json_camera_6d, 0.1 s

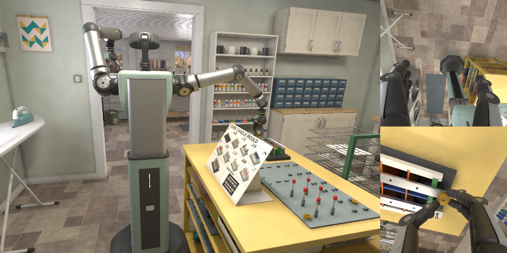R 512 53 1685, -2 97 26, -57 -23 79, 15, tips 0 -17 144, 23 15 146, 0 16 146, -23 85 143. L -596 -415 1719, -3 96 26, 97 -4 24, 126, tips 0 76 145, 23 -74 147, 0 -74 147, -23 -74 147. Base. Camera 1432, 3 -96 -26
{"right": {"position": [0.512, 0.053, 1.685], "rotation": [-0.818, 0.133, -0.559, -0.574, -0.225, 0.787], "gripper": 0.015, "thumb": [0.000, -0.017, 0.144], "index": [0.023, 0.015, 0.146], "middle": [0.000, 0.016, 0.146], "ring": [-0.023, 0.085, 0.143]}, "left": {"position": [-0.596, -0.415, 1.719], "rotation": [-0.236, -0.263, 0.935, 0.971, -0.035, 0.235], "gripper": 0.126, "thumb": [0.000, 0.076, 0.145], "index": [0.023, -0.074, 0.147], "middle": [0.000, -0.074, 0.147], "ring": [-0.023, -0.074, 0.147]}, "base": [0.000, 0.000, 0.000]}

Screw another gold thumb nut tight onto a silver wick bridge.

{"right": {"position": [0.515, 0.054, 1.681], "rotation": [-0.981, 0.030, -0.193, -0.195, -0.261, 0.946], "gripper": 0.000, "thumb": [0.000, -0.009, 0.141], "index": [0.023, 0.010, 0.144], "middle": [0.000, 0.008, 0.143], "ring": [-0.023, 0.085, 0.143]}, "left": {"position": [-0.595, -0.415, 1.718], "rotation": [-0.236, -0.263, 0.935, 0.971, -0.035, 0.235], "gripper": 0.126, "thumb": [0.000, 0.076, 0.145], "index": [0.023, -0.074, 0.147], "middle": [0.000, -0.074, 0.147], "ring": [-0.023, -0.074, 0.147]}, "base": [0.000, 0.000, 0.000]}
